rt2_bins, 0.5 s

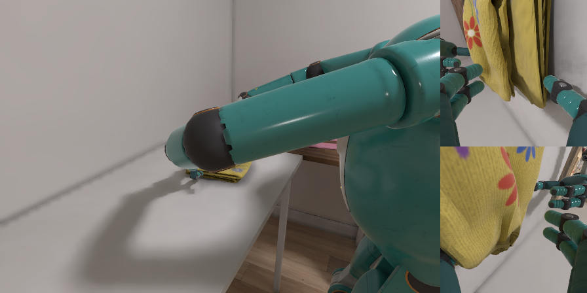R 573 -130 874, 11 84 -53, -26 54 80, 74, tips 0 -46 146, 12 45 147, -12 45 147. L 551 3 854, 19 -83 -52, 13 55 -83, 74, tips 0 46 145, 12 -45 147, -12 -45 147. Base. Camera 117 694 1229, 44 -82 -37, -88 -48 -1

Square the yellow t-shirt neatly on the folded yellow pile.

0 128 128 129 128 128 128 102 128 128 128 128 128 128 128 128 128 128 130 128 128 128 128 109 128 128 128 128 128 128 128 128 128 128 128 128
